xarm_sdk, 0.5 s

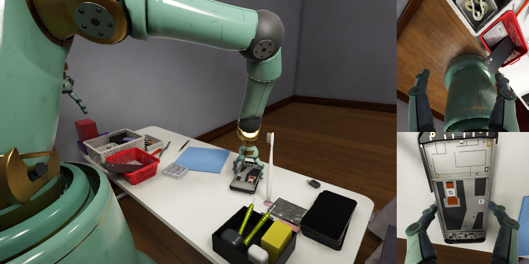R 301 -445 18, 0 0 -100, 43 90 0, 67, tips 0 -40 97, 0 38 97. L 355 82 232, -1 0 -100, 0 -100 0, 83, tips 0 50 96, 0 -49 97. Camera -278 -316 383, 93 2 -35, 0 -100 -6
right.set_servo_cartesian([300.9, -444.8, 17.6, 179.9, -0.1, 154.4])
right.set_gripper_position(683)
right.move_thumb(0.0, -39.8, 96.8)
right.move_index(0.0, 38.0, 97.0)
left.set_servo_cartesian([354.6, 81.9, 232.0, -179.9, 0.3, 0.0])
left.set_gripper_position(850)
left.move_thumb(0.0, 49.7, 96.4)
left.move_index(0.0, -49.3, 96.7)

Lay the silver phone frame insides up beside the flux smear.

right.set_servo_cartesian([301.2, -444.1, 11.7, 180.0, 0.0, 154.4])
right.set_gripper_position(547)
right.move_thumb(0.0, -36.9, 97.3)
right.move_index(0.0, 33.0, 97.5)
left.set_servo_cartesian([354.4, 82.0, 232.2, -179.9, 0.3, 0.0])
